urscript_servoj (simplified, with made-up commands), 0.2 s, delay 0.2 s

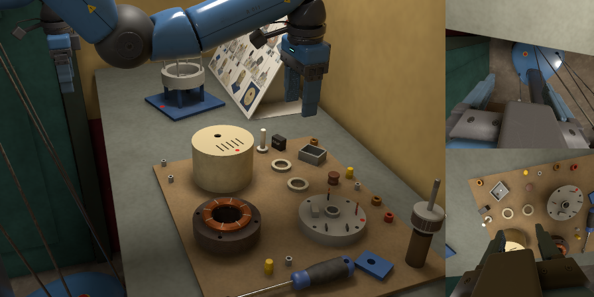R joints -2 30 78 0 -107 -2, 607 -194 1037, 1 1 -100, 8 -100 0, 60. L joints -3 -47 140 0 -94 3, 161 211 978, 0 0 -100, 0 -100 0, 94. Torso joints 830. Base. Camera 252 -916 1406, 23 83 -51, 96 -27 -1
right: servoj([-0.0395, 0.5169, 1.3700, 0.0048, -1.8747, -0.0354])
right: rq_move(92)
left: servoj([-0.0551, -0.8155, 2.4475, 0.0006, -1.6321, 0.0552])
left: rq_move(0)
set_torso([0.830])
set_base([0.000, 0.000, 0.0000])

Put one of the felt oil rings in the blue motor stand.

right: servoj([0.0284, 0.4966, 1.3236, -0.0001, -1.8170, -0.1123])
left: servoj([-0.0536, -0.8157, 2.4474, 0.0003, -1.6319, 0.0536])
set_base([0.000, 0.000, -0.0001])
